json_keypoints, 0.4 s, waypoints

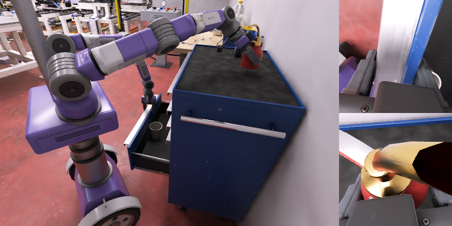R 765 -287 669, 59 -43 -68, -59 -80 0, 80. L 465 214 168, 0 0 -100, 71 -71 0, 55. Camera 32 -766 925, 43 69 -59, 86 -51 2
{"right": {"points": [694.9, -235.1, 750.7, 795.2, -246.9, 668.8, 735.8, -327.4, 668.8]}, "left": {"points": [465.0, 214.5, 287.6, 491.7, 187.7, 167.8, 439.0, 240.5, 167.5]}}

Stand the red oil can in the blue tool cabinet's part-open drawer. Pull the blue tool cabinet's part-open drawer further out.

{"right": {"points": [684.5, -225.0, 752.9, 781.3, -244.2, 671.1, 725.3, -314.9, 671.1]}, "left": {"points": [464.2, 214.5, 287.6, 502.0, 176.5, 167.8, 426.7, 251.9, 167.5]}}
